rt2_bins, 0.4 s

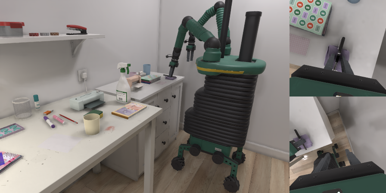R 380 -299 922, 0 0 -100, -16 -99 0, 60. L 490 -98 785, 20 1 -98, 3 -100 0, 26. Base. Camera -278 1629 1241, 49 -80 -34, -85 -53 2

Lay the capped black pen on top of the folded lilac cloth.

0 128 128 128 128 128 128 116 123 128 153 128 128 128 195 128 128 128
